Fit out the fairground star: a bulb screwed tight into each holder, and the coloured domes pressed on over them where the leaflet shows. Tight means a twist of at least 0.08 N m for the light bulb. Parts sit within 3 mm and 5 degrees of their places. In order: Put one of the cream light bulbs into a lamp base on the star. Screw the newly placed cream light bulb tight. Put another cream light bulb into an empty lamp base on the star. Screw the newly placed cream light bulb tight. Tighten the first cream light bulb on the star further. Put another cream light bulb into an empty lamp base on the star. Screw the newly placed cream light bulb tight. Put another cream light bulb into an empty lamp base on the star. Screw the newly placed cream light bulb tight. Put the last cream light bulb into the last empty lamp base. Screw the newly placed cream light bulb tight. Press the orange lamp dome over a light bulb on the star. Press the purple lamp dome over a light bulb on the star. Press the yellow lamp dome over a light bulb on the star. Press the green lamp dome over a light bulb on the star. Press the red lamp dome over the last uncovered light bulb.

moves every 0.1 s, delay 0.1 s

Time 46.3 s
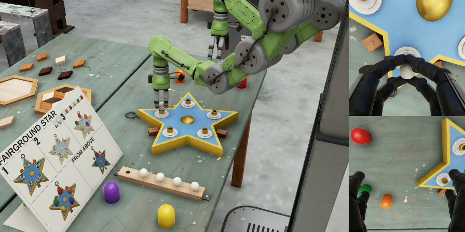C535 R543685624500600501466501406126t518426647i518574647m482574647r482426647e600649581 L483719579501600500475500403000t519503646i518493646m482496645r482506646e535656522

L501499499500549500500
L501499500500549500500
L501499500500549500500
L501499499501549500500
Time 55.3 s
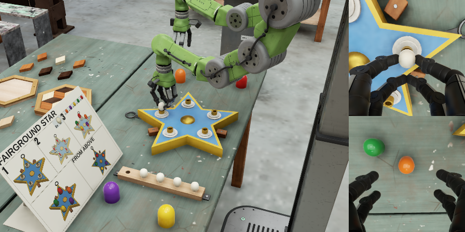C535 R504698665501600500466500406088t518448647i518552647m482552647r482448647e561642615 L486719582500600500421500562019t518517646i518482646m482495645r482505645e536652523

hold
Rt500499500
Rt500505500i500490500m500490500r500510500
Rt500501500i500499500m500499500r500501500
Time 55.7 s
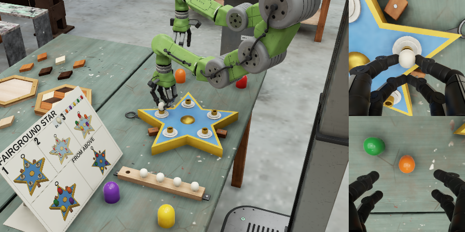C535 R504698665500600501466501406083t518449647i518548647m482548647r482452647e562642614 L486719582500600500421500562019t518517646i518482646m482495645r482505645e536652523

Rt500505500i500493500m500493500r500507500
R501498498t500499500i500504500m500504500r500496500
hold
hold
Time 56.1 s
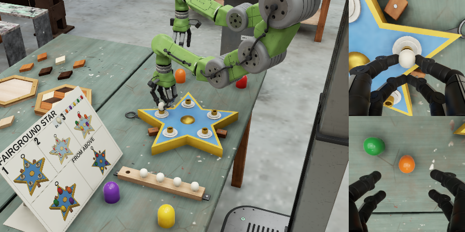C535 R504698665500600501466501406079t518452647i518547647m482547647r482453647e562642614 L486719582500600500421500562019t518517646i518482646m482495645r482505645e536652523

R501499498
hold
L501499499500502500500
L501499498500504500500
L501499498500508500500
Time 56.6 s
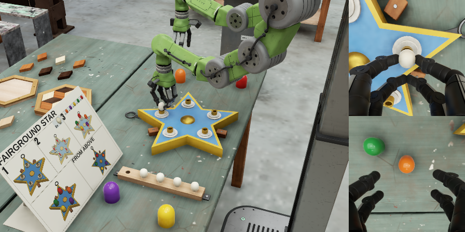C535 R504698665500600501466501406082t518451647i518549647m482549647r482451647e562642614 L486719582500600499423500564019t519517646i518482646m482495645r482505645e536652523

L502499497500513500500
L502499497500516500500
L501499497500517500500
L501499497500517500500
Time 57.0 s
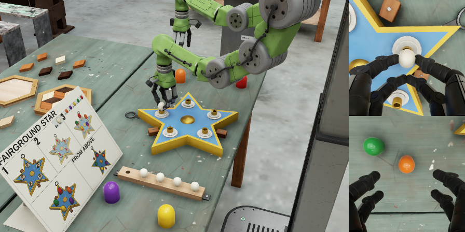C535 R504698665500600501466501406082t518451647i518549647m482549647r482451647e562642614 L487719581500600499437501577019t519517646i518482646m482495645r482505645e537652523

L501499497501516500500
L501498497501516500500
L500499497500517500500
L500499497500515500500
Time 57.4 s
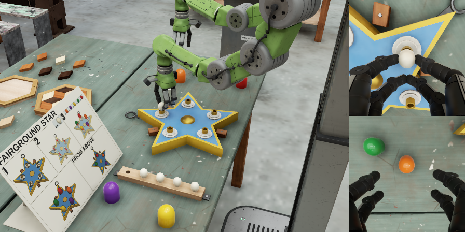C535 R504698665500600501466501406082t518451647i518549647m482549647r482451647e562642614 L488719580500600500461500592019t518517646i518482646m482495645r482505645e537652522

L500498497500511501500
L500498498500506501500
hold
hold
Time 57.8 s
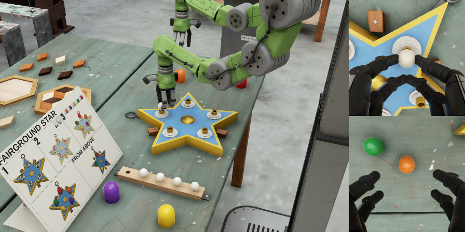C535 R504698665500600501466501406082t518451647i518549647m482549647r482451647e562642614 L488719580500600500471500596019t518517646i518482646m482495645r482505645e538652521

Lt500487495i500520492m500518491r500482491
Lt500496498i500507498m500506497r500494497
Lt500501500i500499500m500499500r500501500
L499499499t500501500i500499500m500499500r500501500
Lt500502500i500499500m500498500r500502500
Lt500502500i500499500m500498500r500502500
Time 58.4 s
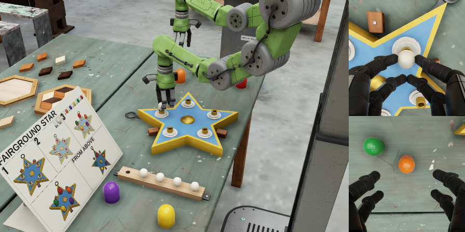C535 R504698665500600501466501406082t518451647i518549647m482549647r482451647e562642614 L487719580500600500471500596024t518519646i518479647m482492646r482508646e538652521

Lt500506500i500495500m500493500r500507500
L501499499t500511500i500488499m500481500r500518500
Lt500509501i500490500m500482501r500518501
Lt500504500i500495500
Li500501500
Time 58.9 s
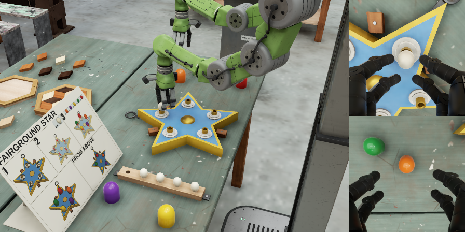C535 R504698665500600501466501406082t518451647i518549647m482549647r482451647e562642614 L487719580500600500471500596043t518529647i518469646m482477646r482523646e538652521

Li500503500m500497500r500503500
Lt500499500
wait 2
L501497499
L501493498
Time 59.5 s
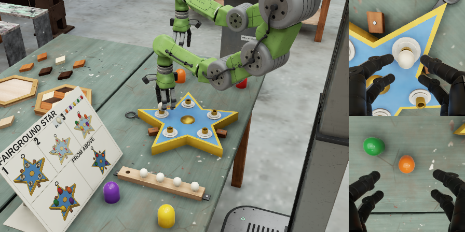C535 R504698665500600501466501406082t518451647i518549647m482549647r482451647e562642614 L487719580500600500471500596039t518528646i518472646m482472647r482527646e538652521

L501487498
L500482498
L500477494500498500500
L499474488500494500500
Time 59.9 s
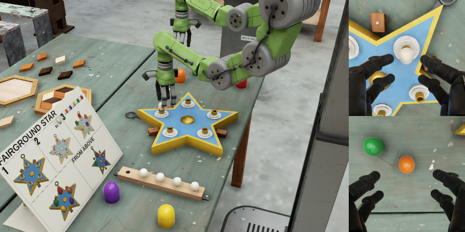C535 R504698665500600501466501406082t518451647i518549647m482549647r482451647e562642614 L487711579499600500470500595039t518528646i518472646m482472647r482528646e538652520

L496477478500486499500
L494483469500479499500
L493490463499474500500
L493495461499472500500
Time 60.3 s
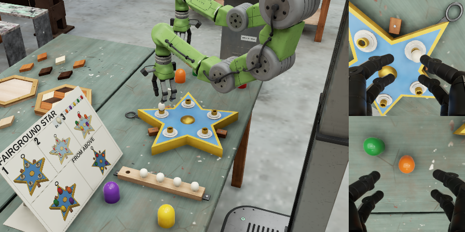C535 R504698665500600501466501406082t518451647i518549647m482549647r482451647e562642614 L485704569500600500448499586039t518528646i518472646m482472647r482528646e540653514

L494498460500471499500
L494500460500470499500t500499500i500501500m500501500r500499500
L493500461499470500500t500496499i500505499m500506499r500495499
L493500461499471500500t500498500i500502500m500502500r500498500
